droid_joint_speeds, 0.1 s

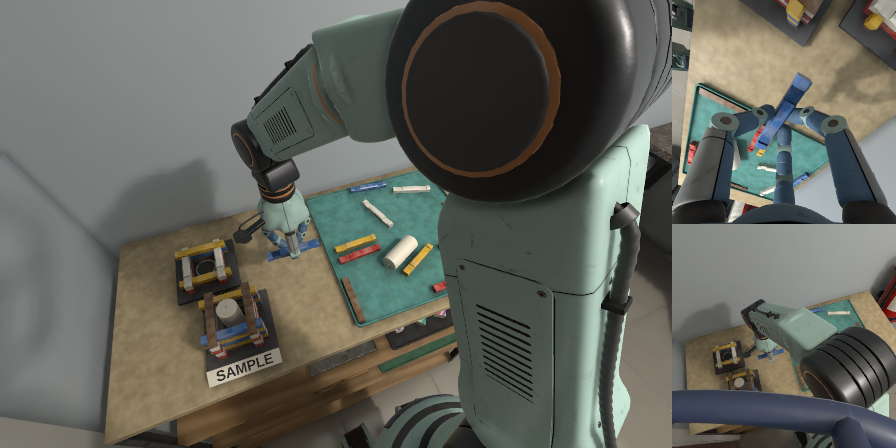R joints -18 15 108 -3 53 22, 410 136 1024, -5 -2 -100, 100 -2 -5, 16, tips 0 -20 147, 11 7 146, -12 8 145. Torso joints 287. Base. Head -22 51. Camera 43 182 1533, 59 -23 -77, -37 -93 0

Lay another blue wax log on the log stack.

[-0.36, 0.36, -0.56, 0.01, 0.22, 0.31, 1.00, 0.000, 0.000, 0.000, 0.000, 0.000, 0.000, 0.000, 0.000, 0.000, 0.000, 0.000, 0.000, 0.00, 0.00, 0.00]
